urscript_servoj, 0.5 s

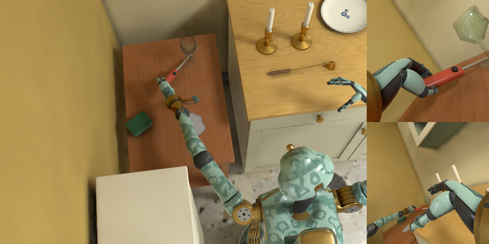R joints 167 48 6 84 50 -65 -31, 402 -180 1013, -14 97 -17, 91 20 37, 81, tips 13 -10 103, 18 89 104, 3 90 105. L joints 113 32 23 39 54 12 -73, 646 422 815, 65 15 -75, -61 -48 -63, 24, tips 13 -19 104, 18 -56 105, 4 -56 105. Torso joints 416. Camera -262 292 2499, 40 4 -92, -10 -99 -8
servoj([2.9185, 0.8330, 0.0999, 1.4706, 0.8646, -1.1381, -0.5450]) # right
rq_move(0) # right
set_thumb([0.013, -0.010, 0.103]) # right
set_index([0.018, 0.089, 0.104]) # right
set_middle([0.003, 0.090, 0.105]) # right
servoj([1.9778, 0.5669, 0.4009, 0.6814, 0.9427, 0.2114, -1.2761]) # left
rq_move(178) # left
set_thumb([0.013, -0.019, 0.104]) # left
set_index([0.018, -0.056, 0.105]) # left
set_middle([0.004, -0.056, 0.105]) # left
set_torso([0.416])

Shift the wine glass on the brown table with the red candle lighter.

servoj([2.9194, 0.8332, 0.0995, 1.4712, 0.8644, -1.1378, -0.5450]) # right
servoj([1.9605, 0.5744, 0.2676, 0.6019, 1.0564, -0.0196, -1.3039]) # left
rq_move(226) # left
set_thumb([0.016, -0.046, 0.095]) # left
set_index([0.017, -0.039, 0.099]) # left
set_middle([0.004, -0.048, 0.102]) # left
